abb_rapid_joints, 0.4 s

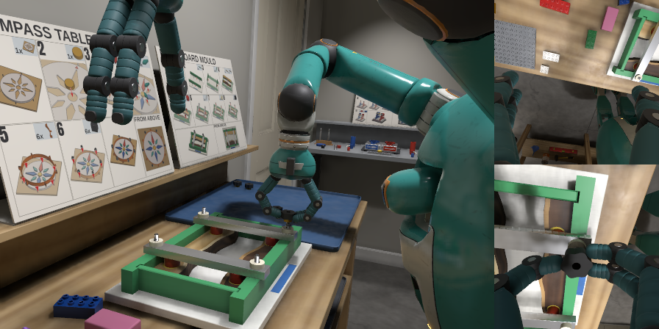R joints 122 54 -98 122 104 -68 -92, 363 -72 960, 0 0 -100, -100 -1 0, 22, tips 0 -22 129, 12 17 131, -12 17 131. L joints 117 79 -67 83 -71 116 -54, 470 337 1199, 0 0 -100, 0 -100 0, 126, tips 0 75 145, 12 -74 147, -12 -74 147. Torso joints 456. Base. Camera 298 702 1218, 19 -96 -19, -98 -20 5
T_ROB_R: MoveAbsJ [122.3,53.6,-97.6,122.5,104.3,-68.3,-91.5], vmax, fine, tool0;
T_ROB_R: g_MoveTo 22.2;
T_ROB_R: Set_thumb [0.0,-22.0,128.7];
T_ROB_R: Set_index [11.5,17.4,130.5];
T_ROB_R: Set_middle [-11.5,17.3,130.7];
T_ROB_L: MoveAbsJ [116.7,79.4,-66.9,83.4,-71.1,115.7,-54.1], vmax, fine, tool0;
T_ROB_L: g_MoveTo 126.1;
T_ROB_L: Set_thumb [0.0,75.1,145.5];
T_ROB_L: Set_index [11.5,-74.1,146.5];
T_ROB_L: Set_middle [-11.5,-74.1,146.5];
Set_torso [456.4];
Set_base [0.0,0.0,0.0];

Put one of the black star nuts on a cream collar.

T_ROB_R: MoveAbsJ [122.1,53.5,-97.7,122.5,104.0,-68.2,-91.4], vmax, fine, tool0;
T_ROB_R: g_MoveTo 7.4;
T_ROB_R: Set_thumb [0.0,-15.0,126.7];
T_ROB_R: Set_index [11.5,10.4,127.5];
T_ROB_R: Set_middle [-11.5,11.2,128.0];
Set_base [-0.1,-0.2,0.0];
